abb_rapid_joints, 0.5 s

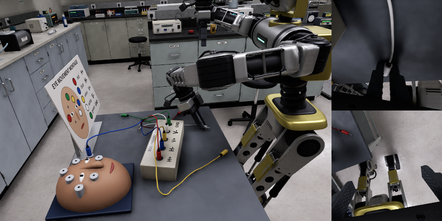R joints 104 38 -66 118 -63 113 -92, 315 -130 277, 0 0 -100, 0 -100 0, 110. L joints 92 27 -111 99 -70 90 45, 331 129 15, -46 19 -87, -39 -92 0, 12. Torso joints 404. Base. Camera 407 880 487, 7 -88 -48, -100 -5 -5
T_ROB_R: MoveAbsJ [104.2,38.1,-65.7,117.5,-62.9,112.6,-92.5], vmax, fine, tool0;
T_ROB_R: g_MoveTo 110.0;
T_ROB_L: MoveAbsJ [91.6,26.7,-111.4,98.7,-69.5,90.0,44.9], vmax, fine, tool0;
T_ROB_L: g_MoveTo 11.5;
Set_torso [404.2];
Set_base [0.0,0.0,0.0];

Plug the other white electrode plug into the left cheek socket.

T_ROB_L: MoveAbsJ [95.0,26.6,-109.1,98.7,-66.7,93.3,45.4], vmax, fine, tool0;
T_ROB_L: g_MoveTo 0.0;
